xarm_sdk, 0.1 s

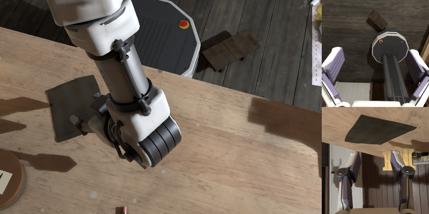R 172 -647 944, -70 30 -65, -40 -92 1, 50. L 680 247 1250, 0 0 -100, 0 -100 0, 96. Camera 392 -875 1558, -13 41 -90, 95 30 0
right.set_servo_cartesian([172.0, -646.6, 944.4, 179.3, 49.1, -24.0])
right.set_gripper_position(443)
left.set_servo_cartesian([680.4, 247.2, 1249.6, -179.8, 0.1, 0.0])
left.set_gripper_position(850)

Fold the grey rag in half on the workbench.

right.set_servo_cartesian([157.9, -645.7, 938.4, 179.3, 48.7, -34.0])
left.set_servo_cartesian([680.2, 247.1, 1249.7, -179.9, 0.0, 0.0])
